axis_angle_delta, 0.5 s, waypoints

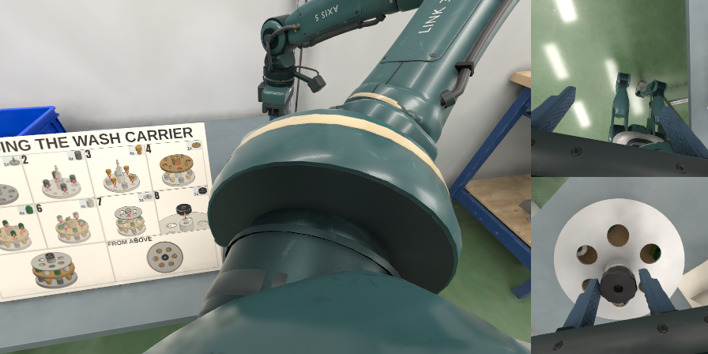R 184 -574 170, 0 -1 -100, -3 100 -1, 51. L 353 221 407, 0 0 -100, 0 -100 0, 110. Base. Head -72 42. Camera 55 -80 476, 23 -71 -67, -95 -31 0

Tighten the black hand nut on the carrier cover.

right position: 0.0 0.0 0.1; rotation: 0.00 0.01 1.00 60.0
base: 0.0 0.0 0.0
head: 0.1 0.0
